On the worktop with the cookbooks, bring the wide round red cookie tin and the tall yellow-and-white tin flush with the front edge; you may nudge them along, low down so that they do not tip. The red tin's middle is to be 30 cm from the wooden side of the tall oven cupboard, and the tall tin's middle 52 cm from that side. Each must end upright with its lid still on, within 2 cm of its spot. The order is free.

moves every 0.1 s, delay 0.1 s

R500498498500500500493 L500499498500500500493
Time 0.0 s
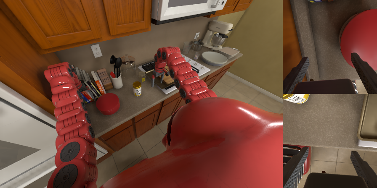C550 R532641395500600500585500553080e548571347 L400641353500600500585500553080e423579310

R493497500502499501500 L500501499502500501500e506500500
R483496503503498503479 L501502499504500502479e513503498
R472495506505497505500 L502504498506501503500e517508492
R466495508507496506500e487509500 L502505497508501504500e520512489
R461495508508496507500e481522499 L501506496508501505500e518516485
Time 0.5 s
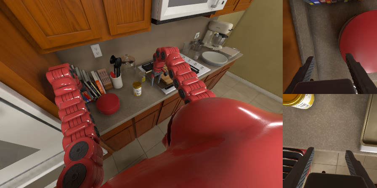C550 R527640396497600503583501555059e547572347 L401642353498600504585499553059e426580309

R459495508508495508483e474534498 L501506496509501506483e517518482
R455496507508495509500e463542496 L501506497510501506500e514520478
R453498507509495510500e456542494 L500507497511500507500e511525473
R451500505509495510483e454538492 L499504500513500508483e502528468
R451502504510495510500e453534489 L498502500513500509500e484535463
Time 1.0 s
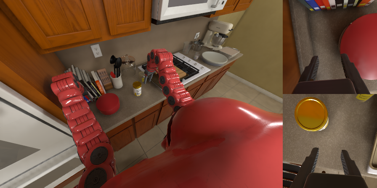C550 R510638400485598514579503561035e537583346 L401645353491598517585499552035e432588301

R450503502510495510500e453530487 L500504499513501508500
R448504501511494511485e455529485 L503507497513502508485
R442506499512493512500e449532480 L506512495514503508500
R437508497514492514489e445538477 L508515494516503509489
R433514492515491515500e443544471 L508516494518503509500e471539453
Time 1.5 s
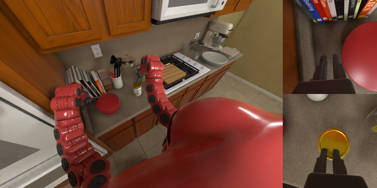C550 R489640402469591526573506569003e519595341 L401647353478591535586501551003e424601285

R433518488516491515500e462533479 L508517493519503509500e478541454
R434521484518491515500 L508515495520503509500
R438522480518491516500 L508513495521503509500e493542458
R441525475518492516500 L507512496521503509500e498543460
R446527474517492515500e476562458 L505510496520503509500e503544463
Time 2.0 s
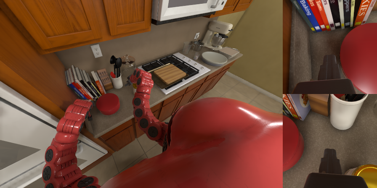C550 R463648397446575537561505579000e500610327 L404654351467575557587501548000e416615268

R455526475514493513500e485558464 L504507497518503508500e505538469
R466519480512495510500e493549471 L504505498514502506500e506530475
R478511486508496507500 L503502498e505519484
R489505492
hold
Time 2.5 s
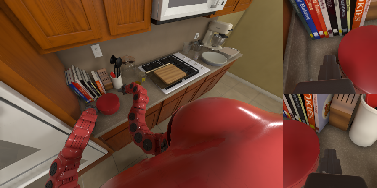C550 R449656390433560543554501584000e493628313 L405656351463560571589500546000e418629256

hold
L500499500501500500500
hold
hold
hold
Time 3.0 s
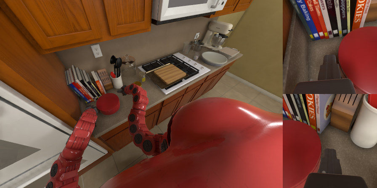C550 R448657390432559544554500584000e493630312 L405656351463559572589500546000e418630255

hold
R501498499 L501498498
R501497498
L502498498
hold
L501498499
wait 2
R498508501 L499507501e504509502
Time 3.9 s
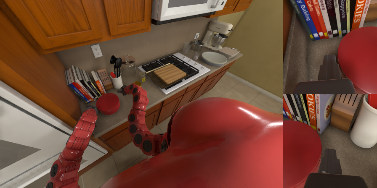C550 R448656389432559544554500584000e493629312 L406656351463559572589500546000e419630255

R496518503 L498518504e508518503
R493532505 L496532508e511525503
R491542506 L495542511500500501500e512526505
R489546506501500499500 L496546512
R490545504 L498545511
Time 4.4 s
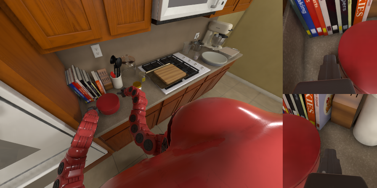C550 R445666392432559543554500584000e495633312 L404666354463559572589500546000e421636256

R492535499 L504535509
R496524493 L510525506
R505513489 L520512502
R516506487 L527506497
R527503486 L534502493
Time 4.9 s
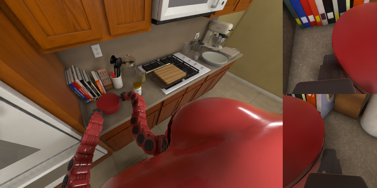C550 R444677391432559544554499584000e496640311 L407678357463559572589500546000e426643258

R534502485 L540500490
R539501486 L544500489
R540501485 L544500489
R541501485 L545500489
R540501485 L545500488e520504499
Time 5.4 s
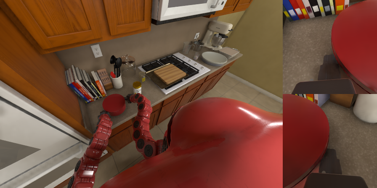C550 R458678386433558545555499584000e500643306 L422678353462558572589500546000e433646257

R540501485 L545500488
R539501486 L544500489
R534501487e514502498 L539500490
R527501489 L532500492
R516501492 L521500495
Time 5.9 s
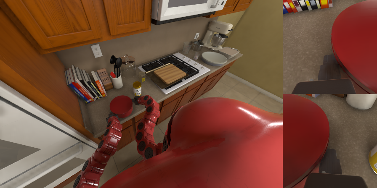C550 R474678381433558545555499584000e506645303 L437678348462558572589500546000e441648255

hold
hold
L504500500
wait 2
R502500500 L500498500499501500500
R506499502 L496494499
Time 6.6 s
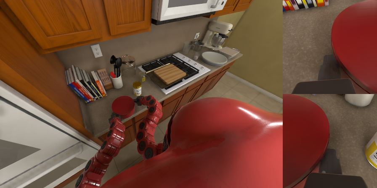C550 R477678380433559545555499584000e508645303 L441678347462558572589500547000e444649255

R514495505 L491485499
R523490508500500500514 L485475499499501499514
R533486509500500501508 L483463501499500499508
R540484510500500501532 L483454504498500499528
R545485514 L485449509497500499500
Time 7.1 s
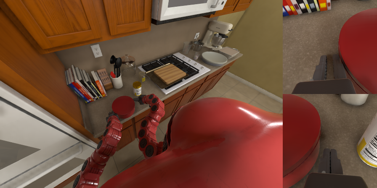C550 R483676383432559544554499584008e512644307 L437672347463560571589500546014e441645256

R547487517500500501540 L487447513497500499540
R547491523501501501540 L492449516497500499540
R545495526501501501540 L496453518498500499540
R538498524501501500538 L499463516498500499540
R530501519500501500500 L501471514498500499527
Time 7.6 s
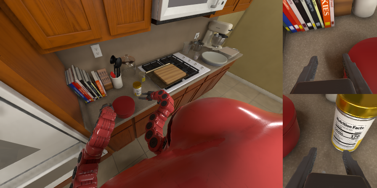C550 R500672390432558545555500584056e526642316 L433653352464563569589500546053e438635267

R519499513 L501482508
hold
R503499501
hold
hold
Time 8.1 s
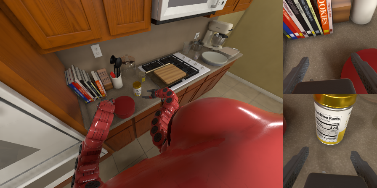C550 R508672395432558545556500583080e534642320 L433646356465565568589500545080e439629273

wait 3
R499498499 L499499498
R498498499
hold
L499499499
hold
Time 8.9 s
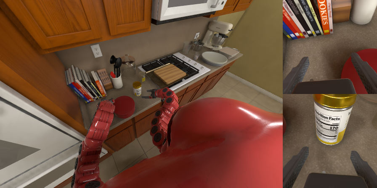C550 R508672396432558546556500583080e534642320 L433646356465565568589500546080e439629273

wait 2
R492501503
R484504509
R474507516
R469507520
R467505521
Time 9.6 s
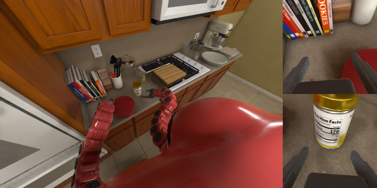C550 R504674398432558545555500583080e532642322 L433646356465565568589500546080e439629273

R468502520501500500500
R471500518
R474499516
R479498514
R483499510
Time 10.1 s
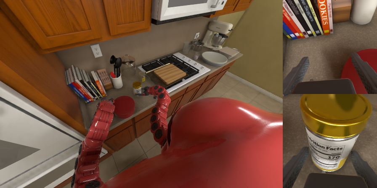C550 R491675406431557545555500584080e529640327 L433646356465565568589500546080e439629273

R490498507
hold
hold
R498499499500500500486
R499499498
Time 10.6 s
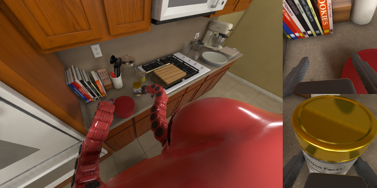C550 R487675409432557546555500583080e528639329 L433646356465565568589500546080e439629273

hold
hold
hold
hold
R505499493
R511499486e498502491
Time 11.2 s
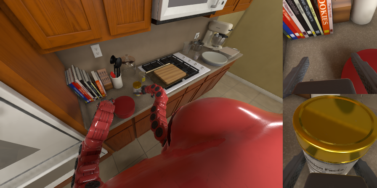C550 R487675409432557545555500583077e528639328 L433646356465565568589500546080e439629273

R519499477
R526499471
R530499466
R533499462
R534499460
